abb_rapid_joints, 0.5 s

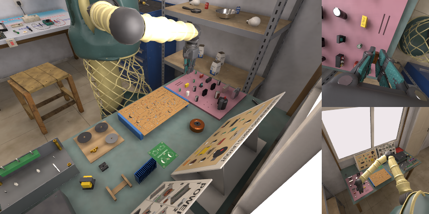R joints 108 54 62 126 90 72 13, 586 -204 67, 0 0 -100, -84 54 0, 12. Torso joints 583. Base. Camera 644 -1177 629, -18 71 -68, 97 24 0
MoveAbsJ [107.5,53.7,61.5,126.2,89.9,72.4,12.7], vmax, fine, tool0;
g_MoveTo 12.3;
Set_torso [582.9];
Set_base [0.0,0.0,0.0];

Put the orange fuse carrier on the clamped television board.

MoveAbsJ [110.4,61.1,59.7,130.2,89.5,74.3,9.3], vmax, fine, tool0;
g_MoveTo 7.6;
